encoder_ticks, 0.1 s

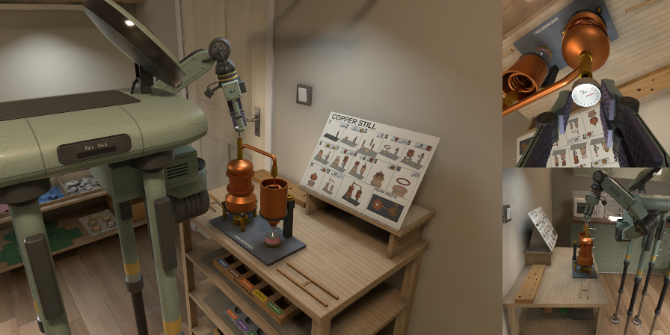R joints -94 111 42 108 -130 -109 -7, 524 146 389, 21 -12 -97, 49 87 0, 30. Torso joints 618. Base. Camera -162 -821 715, 56 74 -38, 80 -60 0
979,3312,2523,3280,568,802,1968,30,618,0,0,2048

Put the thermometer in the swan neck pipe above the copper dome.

978,3311,2526,3288,570,803,1966,22,618,0,0,2048
